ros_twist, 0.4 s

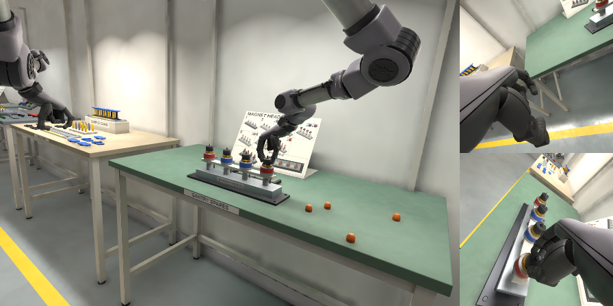R 341 -442 1000, -1 1 -100, 94 34 -1, 23, tips 14 30 124, 22 68 125, 5 68 125, -12 41 58, -27 38 54. L 628 250 1066, 0 0 -100, -74 68 0, 26, tips 16 -18 109, 23 -75 110, 5 -43 74, -11 -40 66, -27 -38 59. Base. Camera -463 45 1235, 90 -38 -23, -38 -93 5

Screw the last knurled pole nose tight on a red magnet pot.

right_twist: {linear: {x: 0.001, y: 0.004, z: 0.001}, angular: {x: 0.00, y: -0.01, z: -0.86}}
right_gripper: {position: 0.007}
right_thumb: {thumb_x: 0.003, thumb_y: 0.000, thumb_z: -0.001}
right_index: {index_x: 0.000, index_y: 0.000, index_z: 0.000}
right_middle: {middle_x: 0.000, middle_y: 0.000, middle_z: 0.000}
right_ring: {ring_x: 0.000, ring_y: 0.003, ring_z: -0.004}
right_little: {little_x: 0.000, little_y: 0.002, little_z: -0.004}
left_twist: {linear: {x: 0.000, y: 0.000, z: 0.000}, angular: {x: 0.00, y: 0.00, z: 0.00}}
left_gripper: {position: 0.026}
left_thumb: {thumb_x: 0.000, thumb_y: 0.000, thumb_z: 0.000}
left_index: {index_x: 0.000, index_y: 0.000, index_z: 0.000}
left_middle: {middle_x: 0.000, middle_y: 0.000, middle_z: 0.000}
left_ring: {ring_x: 0.000, ring_y: 0.000, ring_z: 0.000}
left_little: {little_x: 0.000, little_y: 0.000, little_z: 0.000}
cmd_vel: {linear: {x: 0.000, y: 0.000}, angular: {z: 0.000}}
